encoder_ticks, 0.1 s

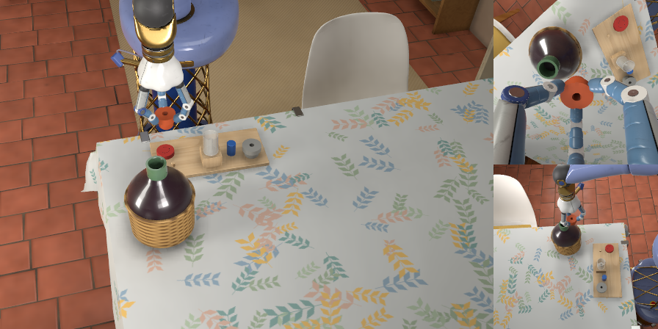R joints -1 36 -3 75 2 69 -127, 600 -7 306, -1 0 -100, -58 82 1, 36, tips 0 -24 145, 23 13 145, -23 14 145. Torso joints 588. Camera 1500 37 1084, -69 10 -72, 11 99 3
2036,2461,2014,2905,2072,2832,598,36,0,-24,145,23,13,145,-23,14,145,588

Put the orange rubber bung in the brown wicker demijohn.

2052,2519,2016,2804,2072,2871,587,21,0,2,131,-11,-7,122,13,-5,121,588
